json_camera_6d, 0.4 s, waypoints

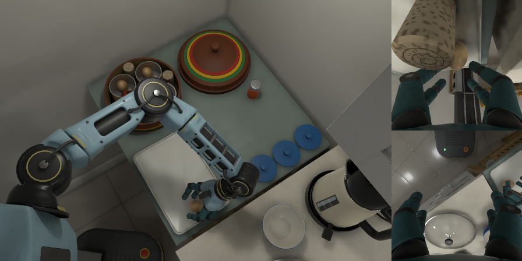R -41 371 712, 0 38 92, 8 -92 38, 112, tips 19 -66 131, 19 66 131, -19 66 131, -19 -66 131. L -9 222 971, -60 45 67, 26 89 -37, 40, tips 18 28 131, 19 -28 131, -19 -27 131, -19 28 131. Base. Camera 1898, 0 -38 -93
{"right": {"position": [-0.041, 0.371, 0.712], "rotation": [-0.997, -0.076, 0.029, 0.081, -0.921, 0.381], "gripper": 0.112, "thumb": [0.019, -0.066, 0.131], "index": [0.019, 0.066, 0.131], "middle": [-0.019, 0.066, 0.131], "ring": [-0.019, -0.066, 0.131]}, "left": {"position": [-0.009, 0.222, 0.971], "rotation": [0.761, 0.051, 0.646, 0.255, 0.892, -0.372], "gripper": 0.040, "thumb": [0.018, 0.028, 0.131], "index": [0.019, -0.028, 0.131], "middle": [-0.019, -0.027, 0.131], "ring": [-0.019, 0.028, 0.131]}, "base": [0.000, 0.000, 0.000]}

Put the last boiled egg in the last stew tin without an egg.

{"right": {"position": [-0.041, 0.371, 0.712], "rotation": [-0.997, -0.076, 0.029, 0.081, -0.922, 0.380], "gripper": 0.112, "thumb": [0.019, -0.066, 0.131], "index": [0.019, 0.066, 0.131], "middle": [-0.019, 0.066, 0.131], "ring": [-0.019, -0.066, 0.131]}, "left": {"position": [-0.009, 0.222, 0.973], "rotation": [0.762, 0.050, 0.645, 0.256, 0.892, -0.372], "gripper": 0.032, "thumb": [0.018, 0.022, 0.131], "index": [0.019, -0.022, 0.131], "middle": [-0.019, -0.021, 0.131], "ring": [-0.019, 0.022, 0.131]}, "base": [0.000, 0.000, 0.000]}
